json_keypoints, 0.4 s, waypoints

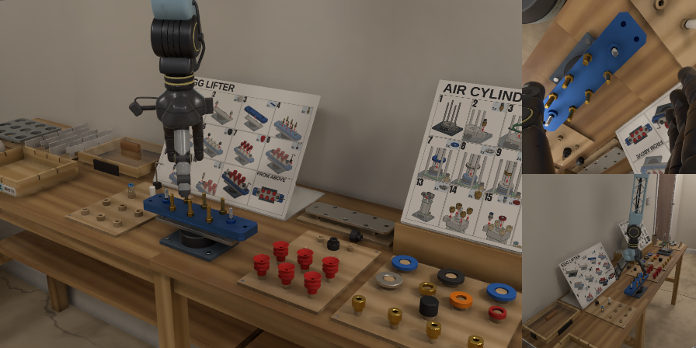R 631 47 935, 3 2 -100, 79 62 4, 152, tips 0 -93 176, 30 91 178, 0 90 178, -30 91 178. Base. Camera -279 -722 1381, 79 50 -36, 53 -85 -1
{"arm": {"points": [626.7, 44.2, 1054.6, 563.1, -6.0, 931.1, 698.6, 100.2, 938.4], "thumb": [0.0, -92.8, 175.9], "index": [30.3, 90.9, 178.3], "middle": [0.0, 89.6, 178.3], "ring": [-30.3, 91.3, 177.6]}, "base": [0.0, 0.0, 0.000]}

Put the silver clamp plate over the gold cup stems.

{"arm": {"points": [642.5, 20.2, 1055.8, 574.1, -25.0, 932.9, 717.2, 70.7, 938.8], "thumb": [0.0, -90.9, 175.3], "index": [30.3, 88.3, 178.3], "middle": [0.0, 88.7, 178.3], "ring": [-30.3, 87.9, 177.8]}}
